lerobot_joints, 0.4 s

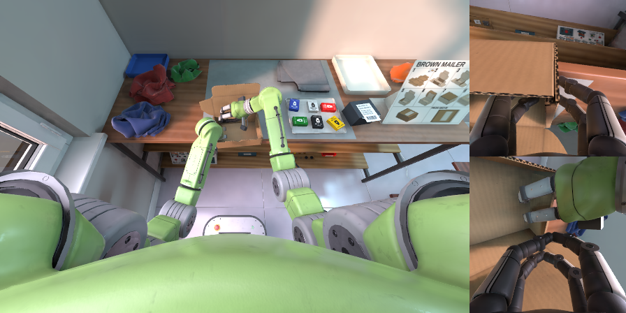R joints -9 3 45 61 74 -102 -56, 588 54 127, 21 71 -67, -30 70 65, 0, tips 18 2 144, 18 12 145, -18 -2 143, -18 -10 148. L joints -17 -13 37 85 19 -95 -39, 560 97 28, 51 2 -86, -10 99 -4, 28, tips 18 22 147, 18 -22 146, -18 -22 146, -18 22 147. Torso joints 699. Base. Head 0 64. Camera 95 0 724, 44 0 -90, 0 -100 0
{"right_j1.pos": -9.1, "right_j2.pos": 3.0, "right_j3.pos": 44.6, "right_j4.pos": 61.4, "right_j5.pos": 74.1, "right_j6.pos": -102.3, "right_j7.pos": -56.1, "right_grip.pos": 0, "right_thumb_x.pos": 18.3, "right_thumb_y.pos": 2.2, "right_thumb_z.pos": 143.8, "right_index_x.pos": 18.4, "right_index_y.pos": 12.3, "right_index_z.pos": 145.4, "right_middle_x.pos": -18.4, "right_middle_y.pos": -1.6, "right_middle_z.pos": 143.3, "right_ring_x.pos": -18.4, "right_ring_y.pos": -10.1, "right_ring_z.pos": 148.3, "left_j1.pos": -16.7, "left_j2.pos": -12.9, "left_j3.pos": 36.8, "left_j4.pos": 84.7, "left_j5.pos": 18.9, "left_j6.pos": -94.8, "left_j7.pos": -39.3, "left_grip.pos": 22, "left_thumb_x.pos": 18.2, "left_thumb_y.pos": 21.6, "left_thumb_z.pos": 146.6, "left_index_x.pos": 18.4, "left_index_y.pos": -21.9, "left_index_z.pos": 146.5, "left_middle_x.pos": -18.4, "left_middle_y.pos": -21.6, "left_middle_z.pos": 146.4, "left_ring_x.pos": -18.4, "left_ring_y.pos": 21.9, "left_ring_z.pos": 146.8, "t1.pos": 699.1, "forward.pos": 0.0, "left.pos": 0.0, "turn_left.pos": 0.0, "pan.pos": 0.1, "tilt.pos": 64.0}

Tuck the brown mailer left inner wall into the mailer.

{"right_j1.pos": -4.9, "right_j2.pos": -4.3, "right_j3.pos": 52.2, "right_j4.pos": 66.1, "right_j5.pos": 72.0, "right_j6.pos": -108.8, "right_j7.pos": -42.4, "right_grip.pos": 3, "right_thumb_x.pos": 18.4, "right_thumb_y.pos": -10.0, "right_thumb_z.pos": 146.3, "right_index_x.pos": 18.4, "right_index_y.pos": 10.1, "right_index_z.pos": 146.4, "right_middle_x.pos": -18.4, "right_middle_y.pos": 9.8, "right_middle_z.pos": 146.6, "right_ring_x.pos": -18.4, "right_ring_y.pos": -9.6, "right_ring_z.pos": 146.3, "left_j1.pos": -16.6, "left_j2.pos": -12.8, "left_j3.pos": 36.7, "left_j4.pos": 84.6, "left_j5.pos": 18.9, "left_j6.pos": -94.7, "left_j7.pos": -39.4, "left_grip.pos": 22, "left_thumb_x.pos": 18.2, "left_thumb_y.pos": 21.0, "left_thumb_z.pos": 146.2, "left_index_x.pos": 18.4, "left_index_y.pos": -22.0, "left_index_z.pos": 146.4, "left_middle_x.pos": -18.4, "left_middle_y.pos": -22.0, "left_middle_z.pos": 146.5, "left_ring_x.pos": -18.4, "left_ring_y.pos": 21.6, "left_ring_z.pos": 146.9, "t1.pos": 699.1, "forward.pos": -0.1, "left.pos": 0.0, "turn_left.pos": 0.0, "pan.pos": 0.0, "tilt.pos": 64.0}
